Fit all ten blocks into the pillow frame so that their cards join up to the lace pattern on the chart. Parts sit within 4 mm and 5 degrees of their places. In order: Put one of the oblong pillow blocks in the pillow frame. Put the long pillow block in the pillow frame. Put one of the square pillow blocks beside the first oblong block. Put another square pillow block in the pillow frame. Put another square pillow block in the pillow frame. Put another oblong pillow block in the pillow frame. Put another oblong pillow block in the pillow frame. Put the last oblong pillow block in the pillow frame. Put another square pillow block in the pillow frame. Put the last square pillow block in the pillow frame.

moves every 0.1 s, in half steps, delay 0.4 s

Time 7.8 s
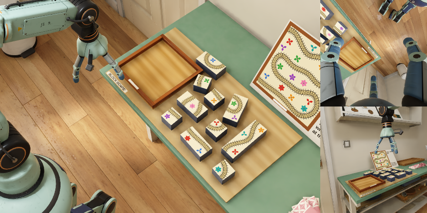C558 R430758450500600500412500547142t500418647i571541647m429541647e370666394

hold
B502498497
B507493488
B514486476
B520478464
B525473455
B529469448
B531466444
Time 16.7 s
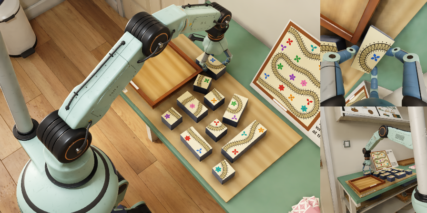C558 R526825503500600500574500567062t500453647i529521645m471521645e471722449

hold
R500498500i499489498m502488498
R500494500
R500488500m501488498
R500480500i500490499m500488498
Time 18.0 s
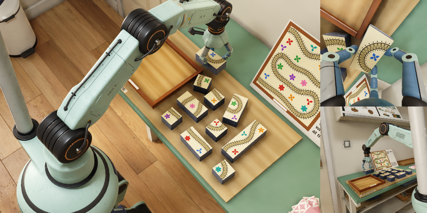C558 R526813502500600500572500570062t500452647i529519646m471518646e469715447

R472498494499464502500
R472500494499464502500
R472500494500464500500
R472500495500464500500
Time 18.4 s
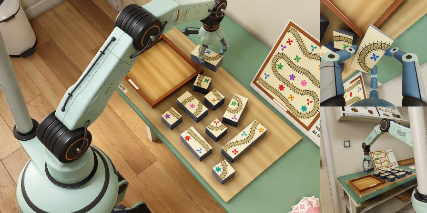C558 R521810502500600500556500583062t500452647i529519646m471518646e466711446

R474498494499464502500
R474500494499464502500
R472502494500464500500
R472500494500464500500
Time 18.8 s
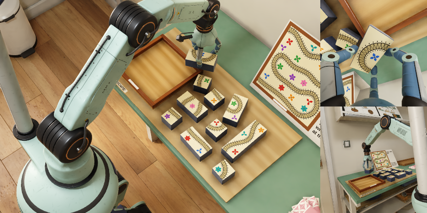C558 R514810500500600500527500596062t500452647i529519646m471518646e463705445

R472500494500464500500
R472500495499464502500
R474500496499464502500
R474500494500464500500
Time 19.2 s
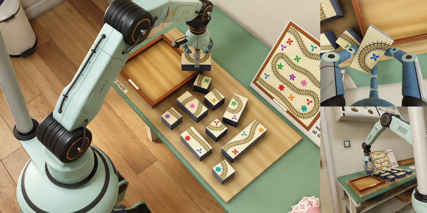C558 R508810499500600500500500600062t500452647i529519646m471518646e460702444

R472500494500464500500
R471498493498464499500
R472500494498464499500
R474504496500464500500
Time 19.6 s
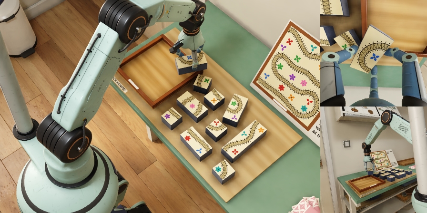C558 R503811497499600500472500596062t500452647i529519646m471518646e457699443

R476510495499468502500
R484520496499480502500
R492528499500490500500
R497524501500496500500
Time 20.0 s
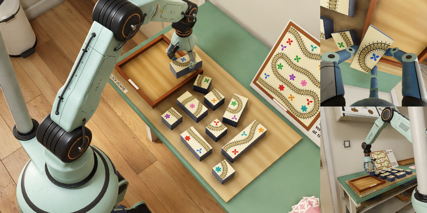C558 R496811496500600499447501584062t500452647i529519646m471518646e454696442

R500514500
hold
hold
R500500500
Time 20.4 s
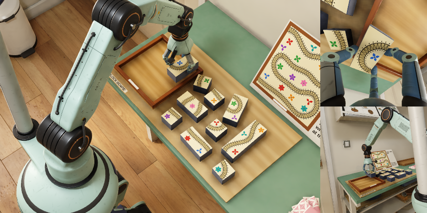C558 R494816496500600499438501578062t500452647i529519646m471518646e454697443

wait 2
R497502501
R495504502501498498500
R497506501
R500508500500500500500
R500510500
R500510500
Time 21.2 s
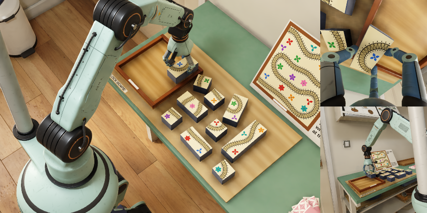C558 R494817496500600499438501579062t500452647i529519646m471518646e455697444

R500510500
R500510500
R500510500
R500510500
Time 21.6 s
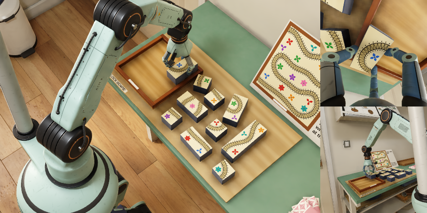C558 R494819496500600499438501578062t500452647i529519646m471518646e455698444

R500510500
R500510500
hold
hold
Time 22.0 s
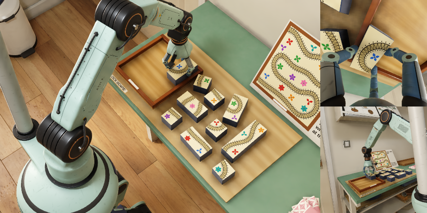C558 R494821496500600499438501578062t500452647i529519646m471518646e455700445

hold
Rt500508499i500496499m501495499
Rt500501500i500499500m501500500
Rt500498500i502501500m498501500
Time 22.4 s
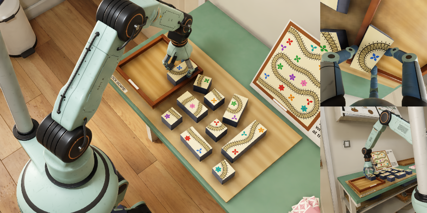C558 R494823496500600499438501578062t500452647i529519646m471518646e456700446

Rt500496500i504502500m496502500
Rt500490500i516508501m484508501
Rt500486499i520510500m479510500
Rt500493500i515507500m484507500
Rt500501500i507503500m492503500
Rt500506500
Rt500505500
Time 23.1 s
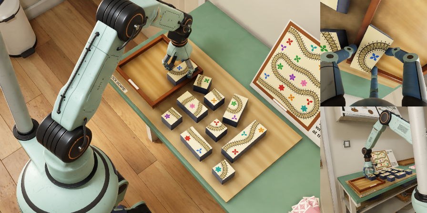C558 R494823496500600499438501578073t500447647i534521646m467521646e456700446

hold
hold
R500496500
R500490500
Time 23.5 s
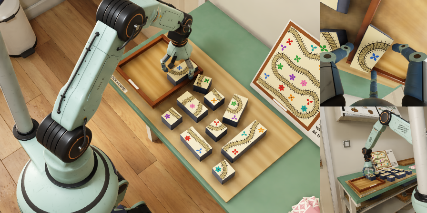C558 R494823496500600499438501578097t500443646i548528646m451528647e456700446

R500478500
R501468498
R504460495
R510460485
R526472461
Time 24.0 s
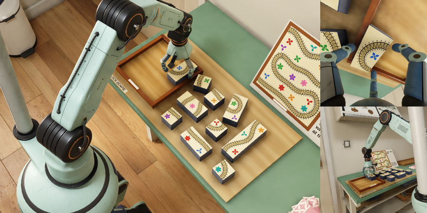C558 R494821496500600499438501578096t500444646i548528647m451528647e455699445

R540486436
R549494425
R551500423500498500500
R551502423
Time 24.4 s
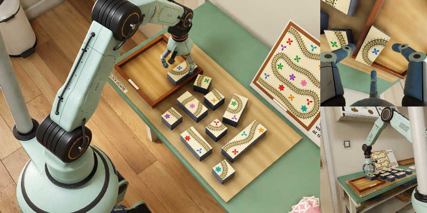C558 R495814494500600499438501578096t500444646i548528647m451528647e454695442

R552500422
R553500420
R553498420
R552498422
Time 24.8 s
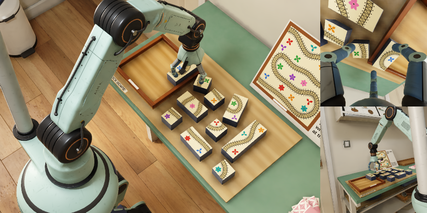C558 R506812477500600500437500578096t500444646i548528647m451528647e459692432

R551500425500498500500
R553502426
R551502425
R550500421
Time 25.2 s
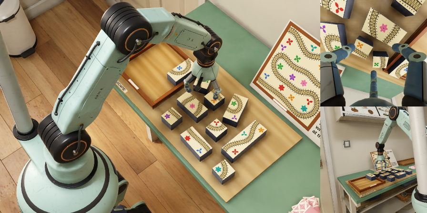C558 R518812460500600500437500578096t500444646i548528647m451528647e463691425

R552498422
R551498423
R550502423
R547510428
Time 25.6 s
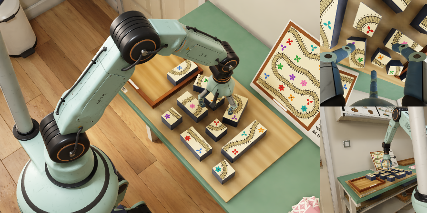C558 R529812443499600500436500577096t500444646i548528647m451528647e469693418

R542520437501498498500
R526534461
R508544484498500499500
R501542498
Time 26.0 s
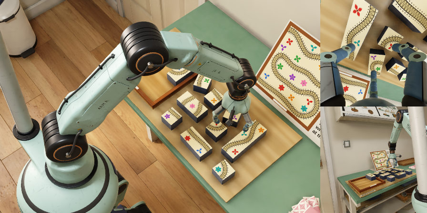C558 R541812426499600500436500577096t500444646i548528647m451528647e475696411

R499536502
R500526500
R500516500
R500506500
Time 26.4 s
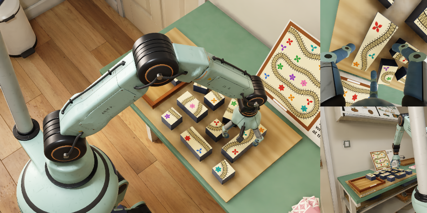C558 R545820419499600500436500577096t500444646i548528647m451528647e480701409

hold
hold
Rt500504500i496497500m504497500
hold
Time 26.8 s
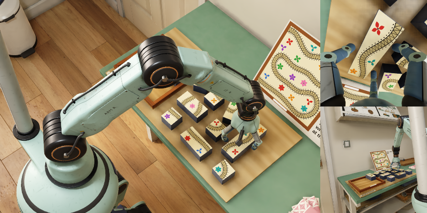C558 R545825419500600500436500577096t500444646i548528647m451528647e482703409

Ri496497500
Rt500503500i496498500m504498500
Rt500504500i496498500m504498500
Rt500505500i496498500m504498500
Rt500505500i496498500m504498500
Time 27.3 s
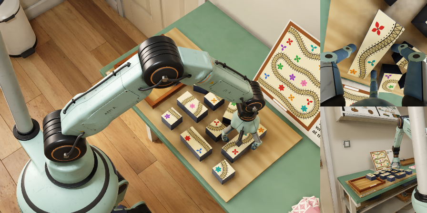C558 R545825419500600500436500577088t500448646i545526647m454526647e482703409

Rt500505500i496498500m504498500
Rt500499500i496498500m504498500
Rt500499500i496497500m504497500
Ri501500500m504497500
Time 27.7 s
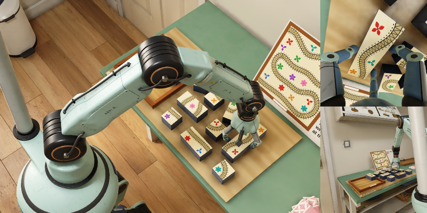C558 R545825419500600500436500577080t500452646i541524647m458524647e482703409

Rm504497500
Rm504497500
Ri499499500m501499500
Rt500506500i493496499m505496499
Rt500511499i487492498m510493498
Rt500513498i485491497m514491496
Ri490492497
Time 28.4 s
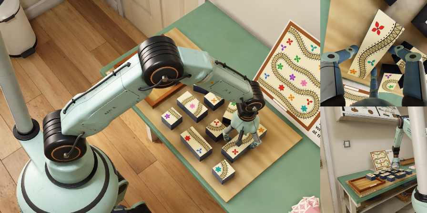C558 R545825419500600500436500577075t500451646i539523647m464521647e482703409

Rt500516497i492491497m510490496
Rt500515498i495491498m506490498
Ri496490499m503489499
hold
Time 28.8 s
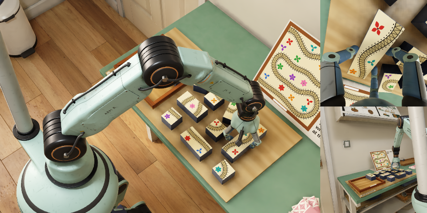C558 R545825419500600500436500577062t500453647i529520645m472520645e482703409

Ri497489499m503488498
R500498500
R500494500
R500486500i499489498m502488498
R500476500
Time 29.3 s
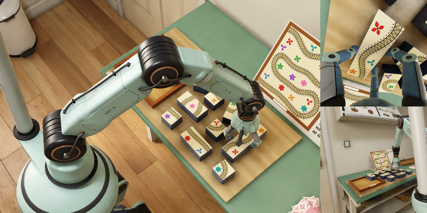C558 R545825419500600500436500577061t500453647i529520646m472519646e482703409

R499466502
R499460502
R500454500t500516497i500489498m501489498
R500448500
